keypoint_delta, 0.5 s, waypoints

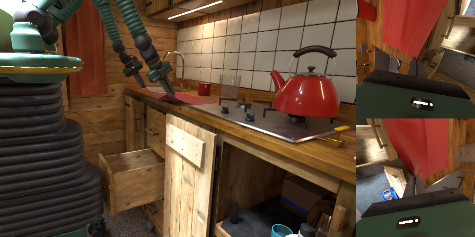R -28 139 1023, 47 84 28, 72 -54 43, 7. L -208 139 1327, 47 84 28, -72 55 -43, 2. Base. Camera 1117, 1 25 97, 100 -4 0

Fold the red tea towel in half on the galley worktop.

R496446498496502497503497501 L496445498503498502496503498 B500500500
